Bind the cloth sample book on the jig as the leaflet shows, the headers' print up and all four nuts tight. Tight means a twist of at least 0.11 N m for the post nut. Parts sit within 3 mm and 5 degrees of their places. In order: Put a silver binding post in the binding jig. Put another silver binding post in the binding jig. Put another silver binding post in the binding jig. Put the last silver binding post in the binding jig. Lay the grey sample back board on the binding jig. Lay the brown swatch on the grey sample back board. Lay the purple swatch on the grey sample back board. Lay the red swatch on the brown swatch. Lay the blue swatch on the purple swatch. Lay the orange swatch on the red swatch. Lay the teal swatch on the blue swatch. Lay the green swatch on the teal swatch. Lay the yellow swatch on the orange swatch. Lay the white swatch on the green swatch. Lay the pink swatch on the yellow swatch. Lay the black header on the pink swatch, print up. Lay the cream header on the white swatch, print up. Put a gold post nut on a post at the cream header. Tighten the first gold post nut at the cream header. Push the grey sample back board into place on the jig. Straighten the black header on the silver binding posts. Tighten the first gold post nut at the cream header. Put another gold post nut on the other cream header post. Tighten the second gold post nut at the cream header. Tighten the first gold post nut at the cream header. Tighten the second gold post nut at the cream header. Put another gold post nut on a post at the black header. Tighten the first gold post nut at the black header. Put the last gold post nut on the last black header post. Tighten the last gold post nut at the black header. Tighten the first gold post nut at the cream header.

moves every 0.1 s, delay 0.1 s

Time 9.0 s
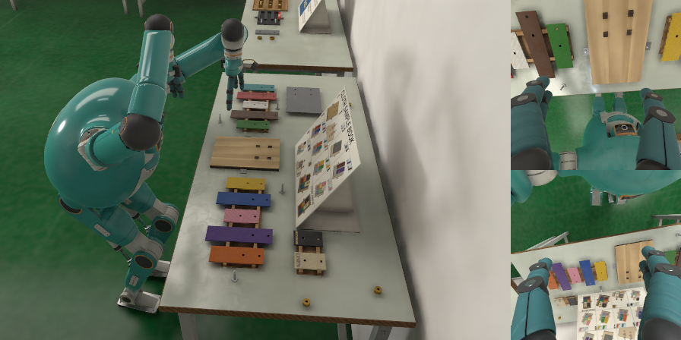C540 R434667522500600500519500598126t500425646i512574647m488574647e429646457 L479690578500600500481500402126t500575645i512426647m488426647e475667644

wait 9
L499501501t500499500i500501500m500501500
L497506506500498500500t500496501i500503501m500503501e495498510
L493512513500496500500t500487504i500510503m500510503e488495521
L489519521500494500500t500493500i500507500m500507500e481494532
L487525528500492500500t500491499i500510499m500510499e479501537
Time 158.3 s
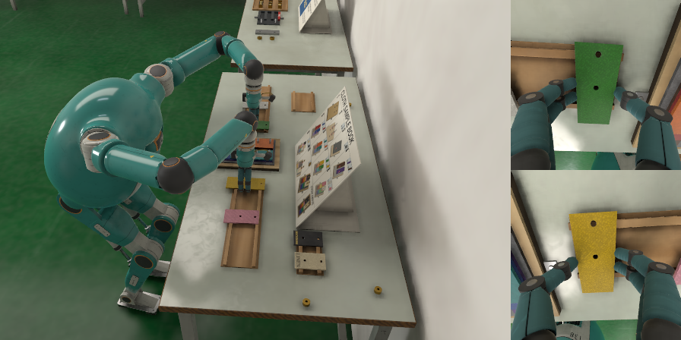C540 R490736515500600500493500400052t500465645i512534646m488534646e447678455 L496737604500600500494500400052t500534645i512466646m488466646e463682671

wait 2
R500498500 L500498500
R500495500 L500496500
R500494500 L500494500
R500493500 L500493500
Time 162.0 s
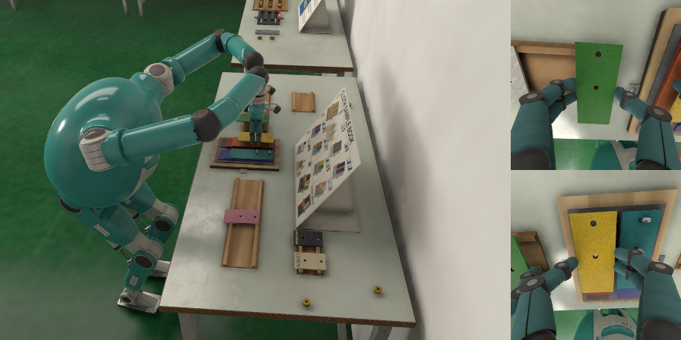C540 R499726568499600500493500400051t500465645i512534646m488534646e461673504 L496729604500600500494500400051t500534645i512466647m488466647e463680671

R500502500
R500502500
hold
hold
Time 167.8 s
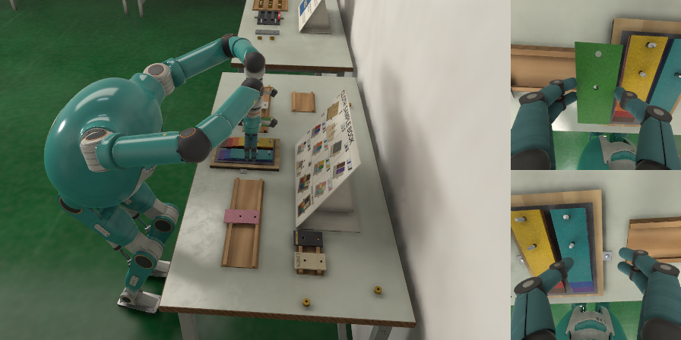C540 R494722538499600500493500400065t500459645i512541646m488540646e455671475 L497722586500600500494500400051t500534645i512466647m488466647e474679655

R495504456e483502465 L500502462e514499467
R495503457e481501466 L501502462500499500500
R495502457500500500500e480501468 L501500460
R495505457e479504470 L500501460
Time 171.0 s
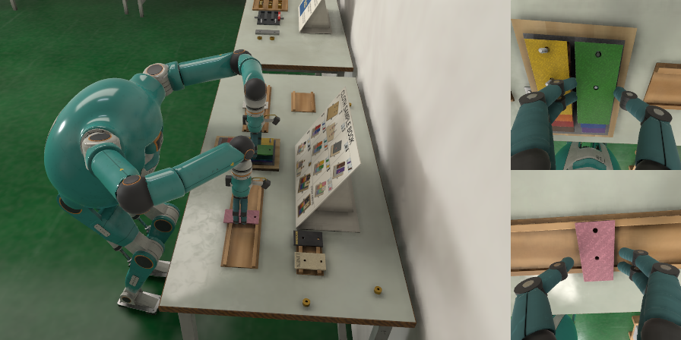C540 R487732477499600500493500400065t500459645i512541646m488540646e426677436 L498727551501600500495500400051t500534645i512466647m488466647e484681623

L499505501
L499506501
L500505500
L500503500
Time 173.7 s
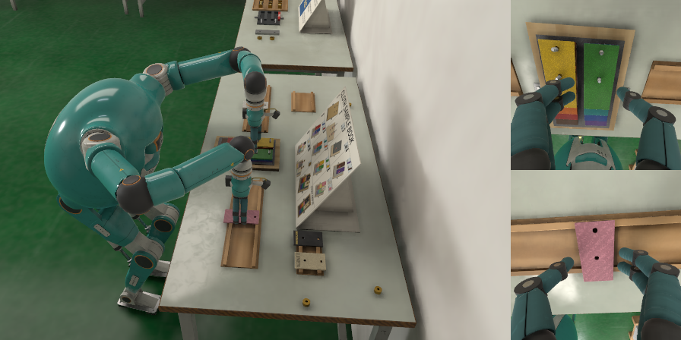C540 R487732477499600500493500400065t500459645i512541646m488540646e426677436 L498722554501600500495500400062t500540646i512461647m488461647e484678626

L500496540
L501498541
L501502542
L500504544
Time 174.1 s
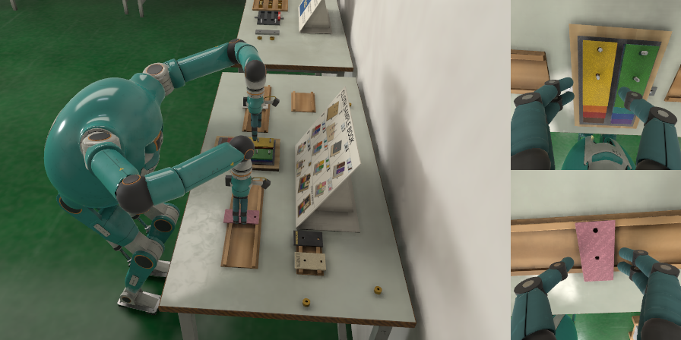C540 R487732477499600500493500400065t500459645i512541646m488540646e426677436 L498721571501600500495500400065t500542645i512460647m488460647e479678643

L499504544
L499504543
L499505543
L500504544
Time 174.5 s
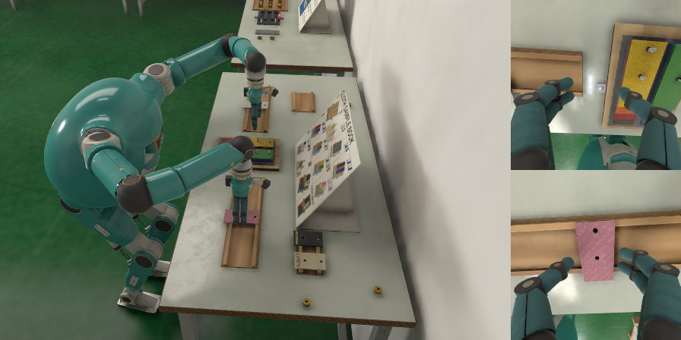C540 R487732477499600500493500400065t500459645i512541646m488540646e426677436 L498722591501600500495500400066t500542645i512459647m488460647e471679660

L501503544e472496531
L501504545
L501504545
L501504543
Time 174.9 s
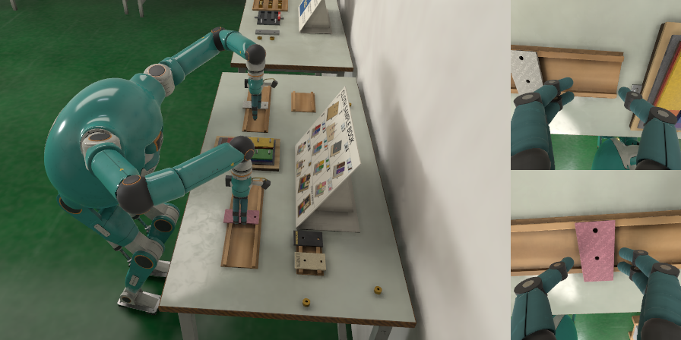C540 R487732477499600500493500400065t500459645i512541646m488540646e426677436 L498724611501600500495500400066t500542645i512459647m488460647e459678674

L500504542500501501500
R500500500 L500504541
L501505539
L500507530
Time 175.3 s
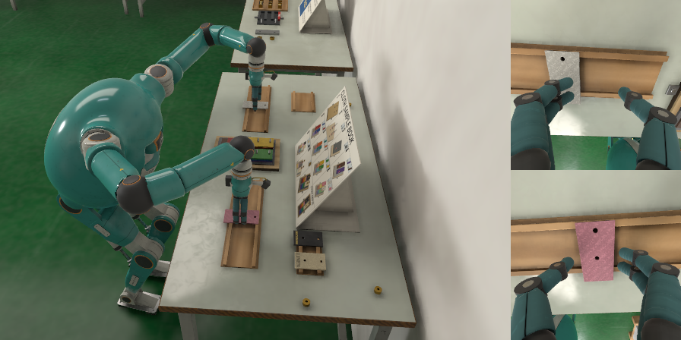C540 R487732477499600500493500400065t500459645i512541646m488540646e426677436 L498726630500600499494499400066t500542645i512459647m488460647e447678683

L500509519
L500510514
L500509513
L499506508
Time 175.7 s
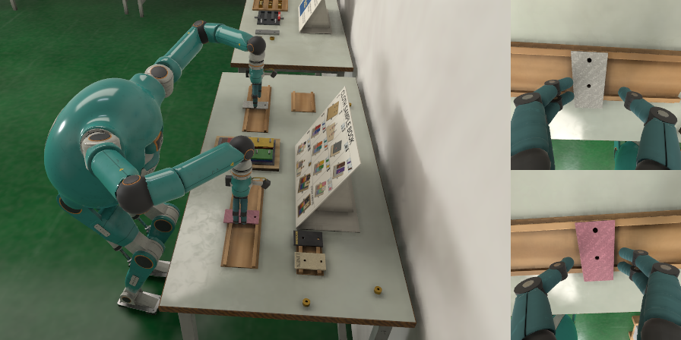C540 R487732477499600500493500400065t500459645i512541646m488540646e426677436 L498730640500600500494500400066t500542645i512459647m488460647e440677686

L499502503
hold
hold
hold
R500502499 L501502500
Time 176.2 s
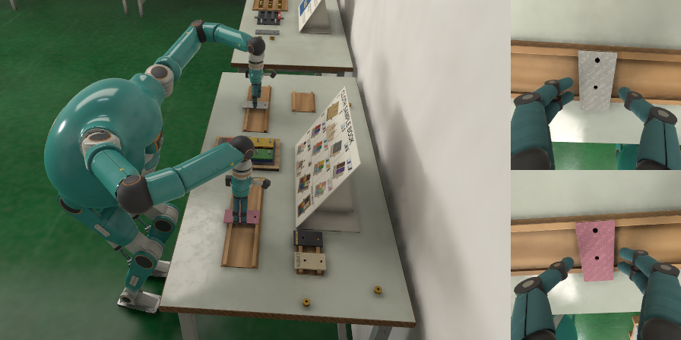C540 R487732477499600500493500400065t500459645i512541646m488540646e426677436 L498731642500600500494500400066t500542645i512459647m488460647e438677687

R500504498500499499500 L501505501
R500505498 L500507501
R500505499500500500500 L500507501
R500506499 L500507501
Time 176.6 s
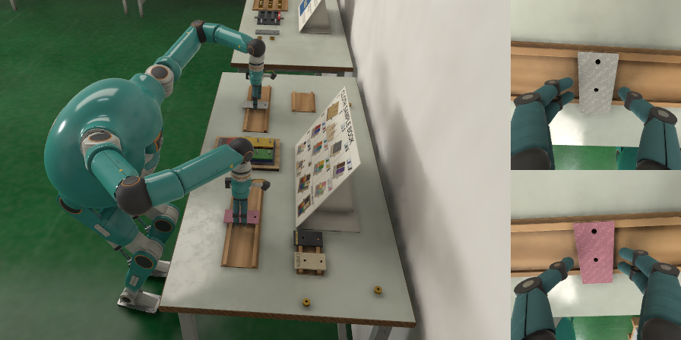C540 R487734477500600500494500400065t500459645i512541646m488540646e426678435 L498733642500600500494500400066t500542645i512459647m488460647e438677687

R500506500 L500506500
R500505500 L500506500
R500504500 L500505500
L500503500
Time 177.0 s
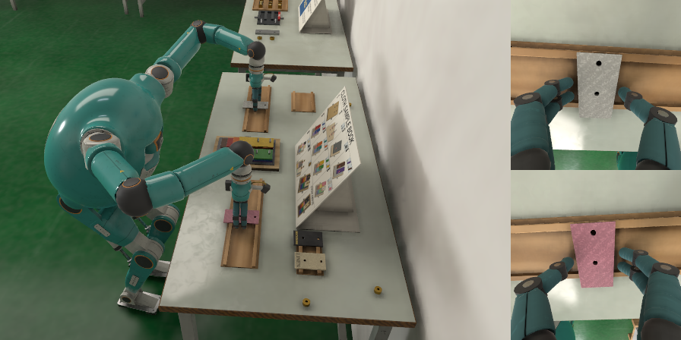C540 R487736477500600500494500400065t500459645i512541646m488540646e426679435 L498736642500600500494500400066t500542645i512459647m488460647e438677687

R500501500
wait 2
Lm500499500
hold
Rt500504500i500496500m500496500 Lt500496500i500504500m500504500
Rt500505500i500495500m500495500 Lt500495500i500505500m500505500
Lt500495500
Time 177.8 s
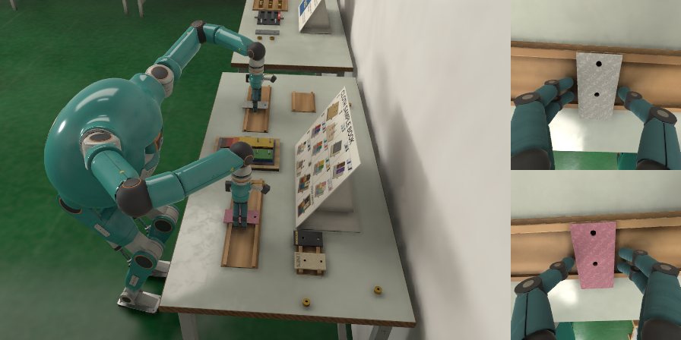C540 R487736477500600500494500400062t500460645i512540646m488539646e426679435 L498737642500600500494500400063t500541646i512460647m488460647e438677687

Rt500505500i500495500m500495500 Lt500495500i500505500m500505500
Ri500495500m500496500 Lt500499500i500501500m500501500
Ri500498500m500498500 Lt500496500i500504500m500503500
Rt500507499i500496500m500495500 Lt500492499i500507499m500507499
Rt500511498i500493499m500492499 Lt500488498i500510499m500510499
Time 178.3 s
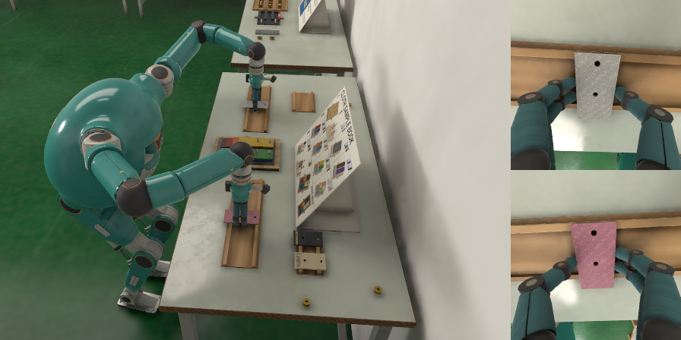C540 R487736477500600500494500400054t500464645i512535646m488535646e426679435 L498737642500600500494500400054t500536646i512464647m488464647e438677687

hold
Rt500511498i500491499m500490498 Lt500488498i500510499m500510499
Rt500511498
hold
Rm500491499
hold
Lt500490498i500508499m500508499
hold
R500498500 L499499500t500491498
R501495500 L499496500
R501494500 L500494500
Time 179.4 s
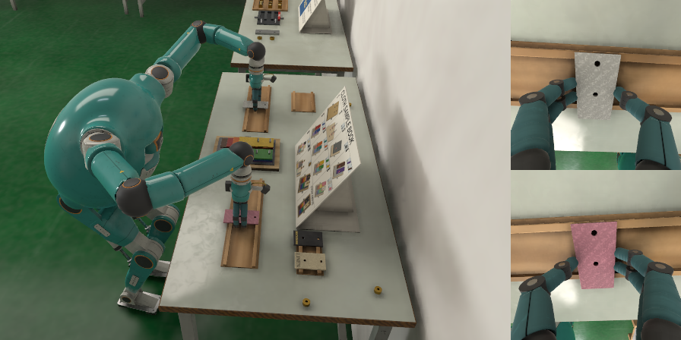C540 R487736477500600500494500400051t500466645i512534646m488534646e426679435 L498736642500600500494500400051t500534646i512466647m488466647e438677687

R500493501 L500493501
R500487500 L500488501t500489498m500509499
R501479502 L500482500
R502473512 L500487500
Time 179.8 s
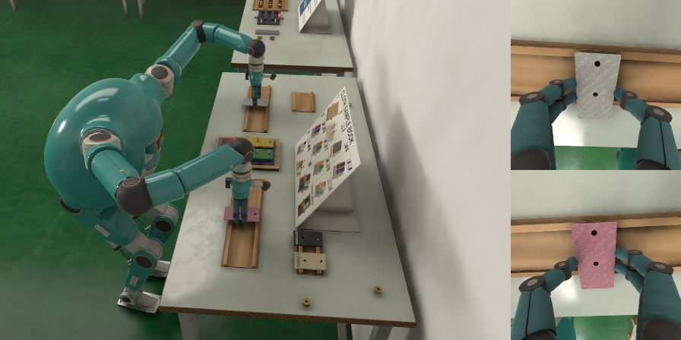C540 R488732477500600500494500400051t500466645i512534646m488534646e426678435 L498733643500600500494500400051t500534645i512466647m488466647e438677687

R503472524
R505483535
R506496543e523494521
R506501546e525494524
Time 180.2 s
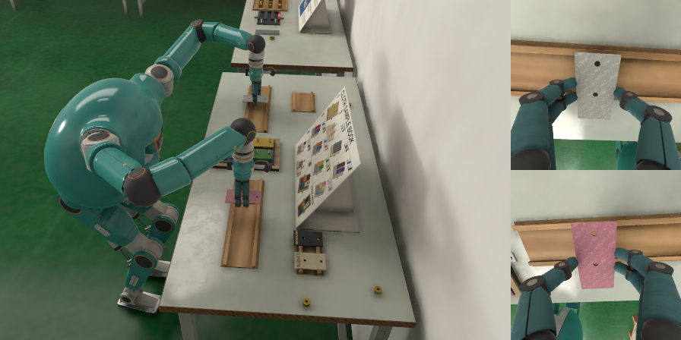C540 R489722486500600500494500400051t500466645i512534646m488534646e431674440 L498730643500600500494500400051t500534645i512466647m488466647e438676687

R506500546
R507500547
R507501546
R507500546
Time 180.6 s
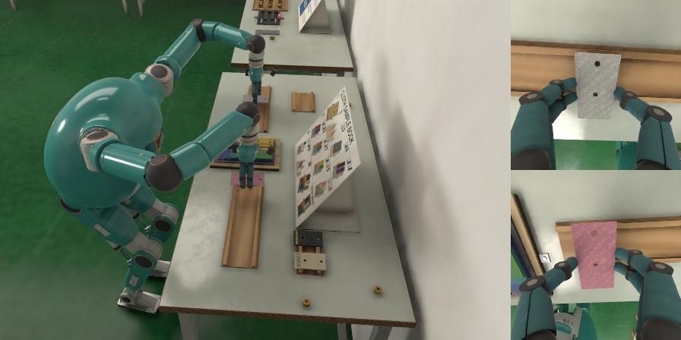C540 R492722507500600500494500400051t500466645i512534646m488534646e443673452 L498730643500600500494500400051t500534645i512466647m488466647e438676687

R507501545
R507502546e519497536
R506502547e517496538
R507501546e516498540
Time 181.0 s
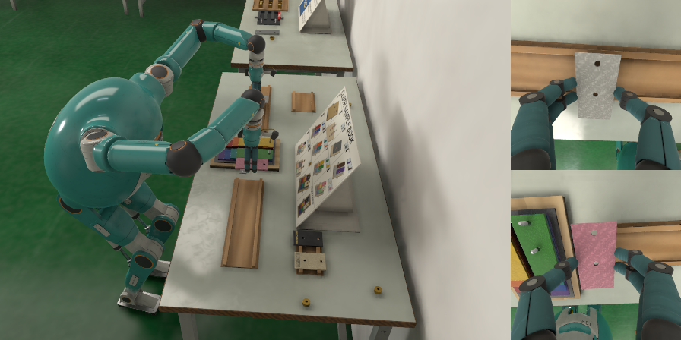C540 R495723527499600500494500400051t500466645i512534646m488534646e452672467 L498730643500600500494500400051t500534645i512466647m488466647e438676687

R508500546e514499541
R508500545 Lt500490498m500508498
R508499545
R507500546501501500500
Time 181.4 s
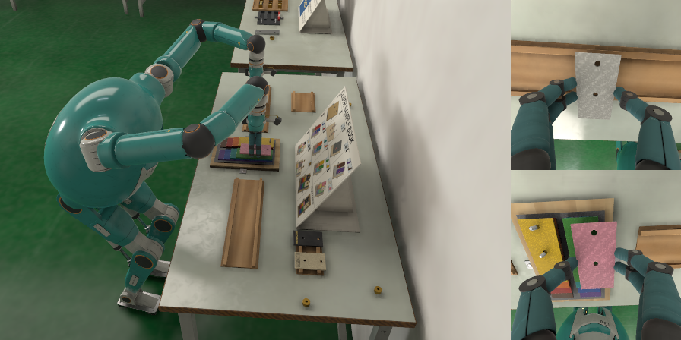C540 R498723548499600500494500400051t500466645i512534646m488534646e459672485 L498730643500600500494500400051t500534645i512466647m488466647e438676687

R506501544
R504503530500500500500 Lt500489498i500509499m500509499
R501505515 Li500509498
R501506507
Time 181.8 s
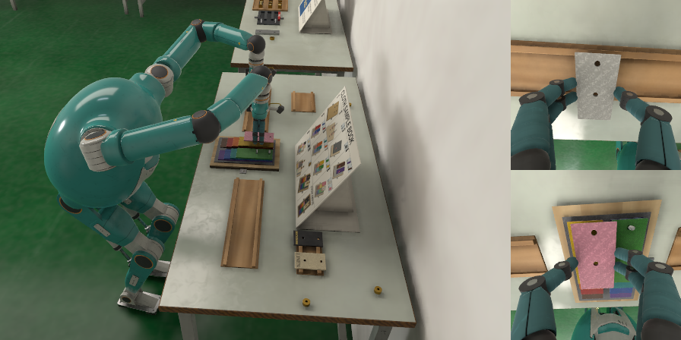C540 R501724565499600500493500400051t500466645i512534646m488534646e461673503 L498730643500600500494500400051t500534645i512466647m488466646e438676687

R502506505
R501504503
hold
R500500500
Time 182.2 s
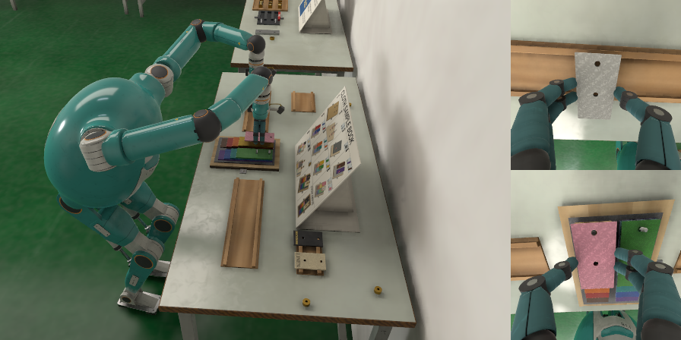C540 R502726568499600500493500400051t500466645i512534646m488534646e461675506 L498730643500600500494500400051t500534645i512466647m488466647e438676687

hold
hold
R499501500
hold
hold
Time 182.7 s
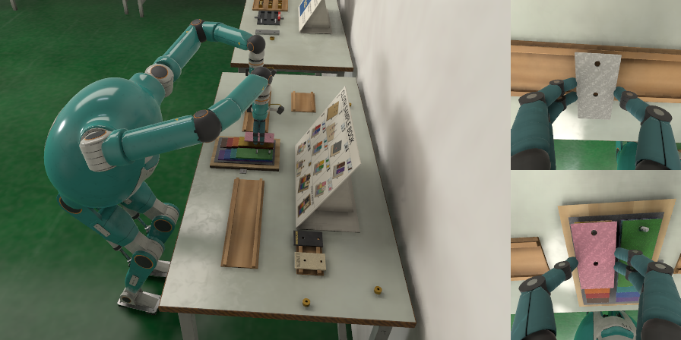C540 R501726568499600500493500400051t500466645i512534646m488534646e461675506 L498730643500600500494500400051t500534645i512466647m488466647e438676687

hold
R500501500
R499502500
R499502500
R500502500
hold
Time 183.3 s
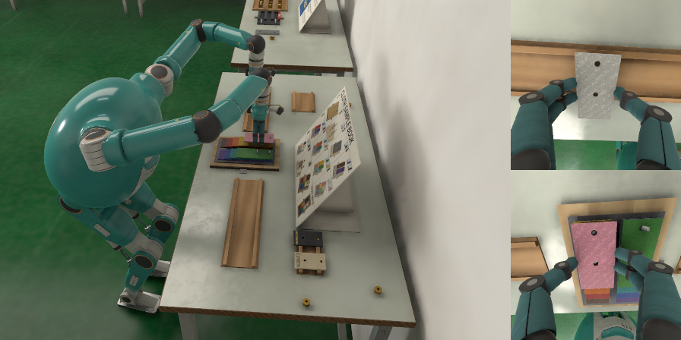C540 R501727568499600500493500400051t500466645i512534646m488534646e461675505 L498730643500600500494500400051t500534645i512466647m488466647e438676687

hold
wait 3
R500502501
R500505501
R500506501
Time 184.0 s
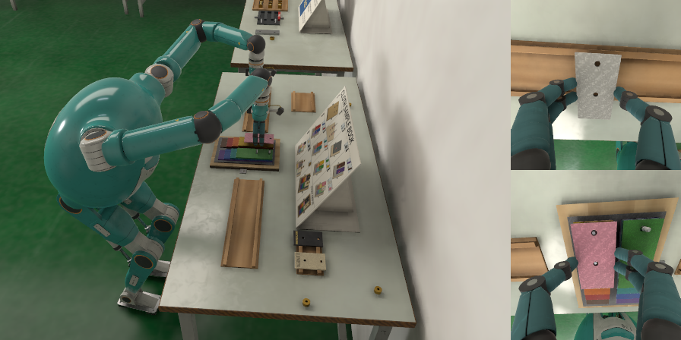C540 R501727568499600500493500400051t500466645i512534646m488534646e461675505 L498730643500600500494500400051t500534645i512466647m488466647e438676687

R500505500
hold
R500501500
hold
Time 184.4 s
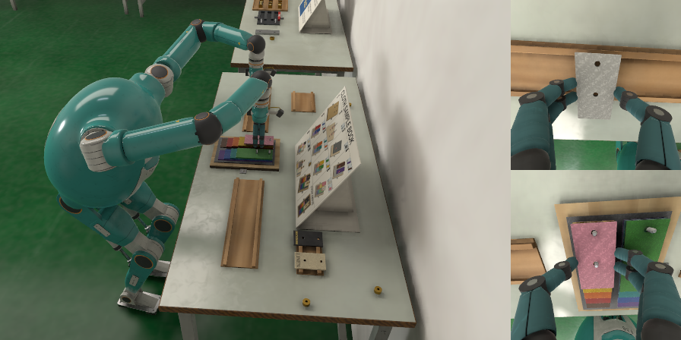C540 R501729568499600500493500400051t500466645i512534646m488534646e462676505 L498730643500600500494500400051t500534645i512466647m488466647e438676687

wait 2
Rt500506499i500496499m500495499
Rt500501500i500499500m500499500
Rt500498500i500502500m500502500
Rt500497500i500503500m500503500
Rt500497500i500503500m500503500
hold
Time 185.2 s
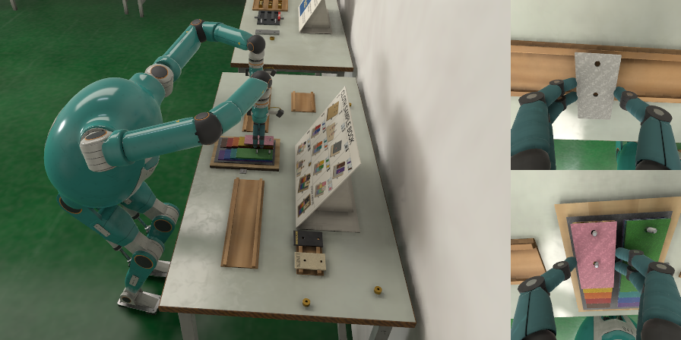C540 R501730568499600500493500400055t500463645i512536646m488536647e462677505 L498730643500600500494500400051t500534645i512466647m488466647e438676687

Rm500502500
Rt500499500i500501500
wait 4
R499492499e498492500
R499484499
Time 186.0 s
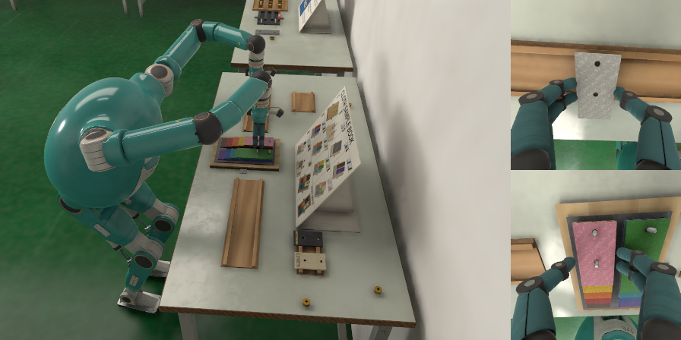C540 R501730568499600500493500400060t500461645i512538646m488538646e462677505 L498730643500600500494500400051t500534645i512466647m488466647e438676687

R500480500
R499481499500499500500
R495488488500492500500
R490496477500485500500 L500497497
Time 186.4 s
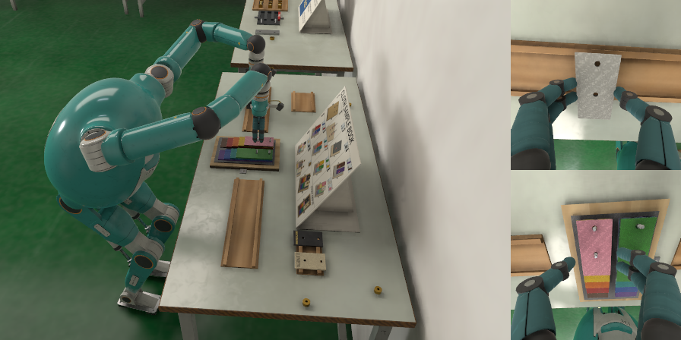C540 R501722568499600500494500400060t500461645i512538646m488538646e460672506 L498730643500600500494500400051t500534645i512466647m488466647e438676687

R487500471500482500500 L500485486
R486500470500481500500 L501474474
R486500470500482500500e495499465 L502481463e526500486
R486500470500482501500e494499467 L503494455
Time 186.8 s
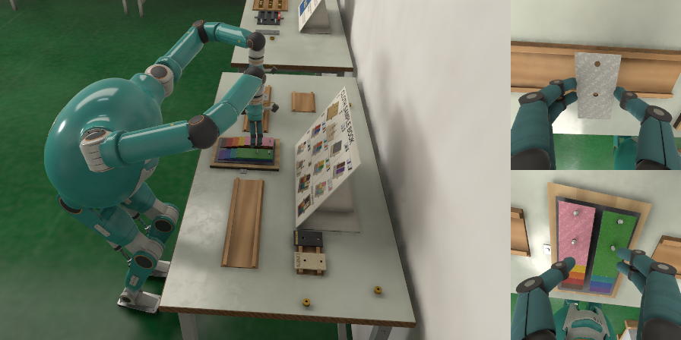C540 R496721556500600500519500402060t500461645i512538646m488538646e460672492 L498724637500600500494500400051t500534645i512466647m488466647e442677685

R486500470500481501500e493500469 L502499452
R486499471500482501500 L501501453
R485499471500482500500 L500500454
R486498471500481500500 L500499455
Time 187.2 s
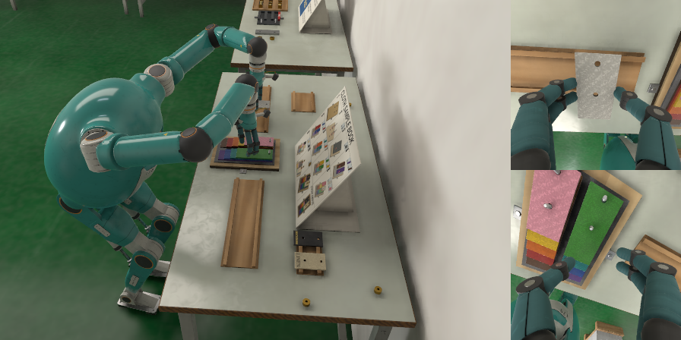C540 R489721543499600500546500411060t500461645i512538646m488538646e456672477 L499722617500600500494500400051t500534645i512466647m488466647e456678676

R486499471499482501500 L501500456
R486499471499482501500 L502501455
R486499471500482500500 L501501454e526499464
R486499470500482500500 L501500453e524498462
